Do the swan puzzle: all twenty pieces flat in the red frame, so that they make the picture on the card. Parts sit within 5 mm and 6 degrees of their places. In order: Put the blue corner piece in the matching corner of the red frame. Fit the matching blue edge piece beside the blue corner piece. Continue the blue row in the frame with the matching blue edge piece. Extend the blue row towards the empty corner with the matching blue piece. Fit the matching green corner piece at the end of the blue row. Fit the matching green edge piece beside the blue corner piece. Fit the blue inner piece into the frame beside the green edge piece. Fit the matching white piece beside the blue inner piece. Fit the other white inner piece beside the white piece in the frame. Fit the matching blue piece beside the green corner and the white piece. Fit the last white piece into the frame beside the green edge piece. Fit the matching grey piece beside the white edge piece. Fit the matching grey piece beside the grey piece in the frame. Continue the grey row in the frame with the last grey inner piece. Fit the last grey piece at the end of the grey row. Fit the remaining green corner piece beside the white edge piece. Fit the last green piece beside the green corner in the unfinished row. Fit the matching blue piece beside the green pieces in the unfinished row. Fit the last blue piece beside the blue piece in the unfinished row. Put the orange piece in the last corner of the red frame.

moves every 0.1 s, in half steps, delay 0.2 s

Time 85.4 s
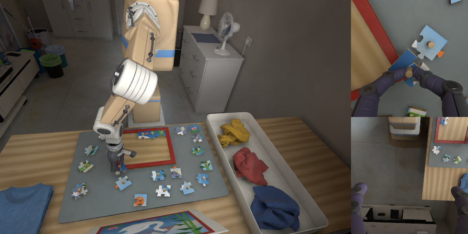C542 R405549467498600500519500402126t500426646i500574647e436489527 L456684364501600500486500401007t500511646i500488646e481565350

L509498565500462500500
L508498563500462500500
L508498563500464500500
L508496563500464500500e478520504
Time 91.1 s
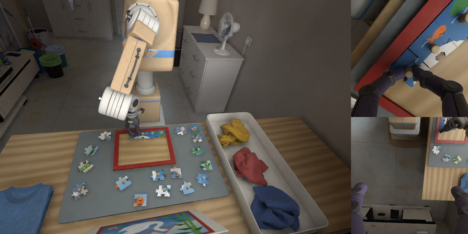C542 R405549467498600500519500402126t500426646i500574647e436490527 L461693418501600501583500444007t500511646i500488646e462595365

Lt500504500i500496500
Lt500510499i500490499
Lt500510500i500491500
Lt500506500i500494500
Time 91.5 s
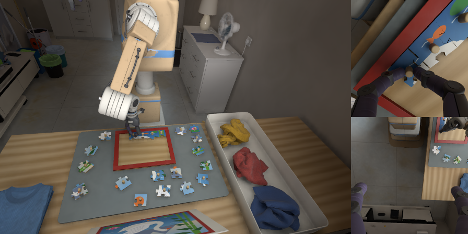C542 R405549467498600500519500402126t500426646i500574647e436490527 L461693418501600501583500444013t500515646i500485647e462595365

hold
hold
L503494503
L503488503
L501480501
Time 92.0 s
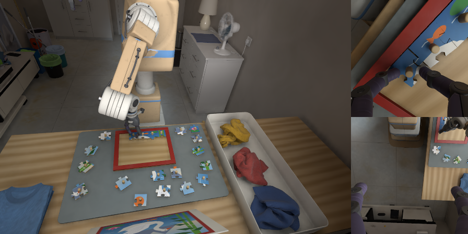C542 R405549467498600500519500402126t500426646i500574647e436490527 L461693418501600501583500444028t500523646i500478646e462595365

L499474501
L500470503
L501472501
L501476501
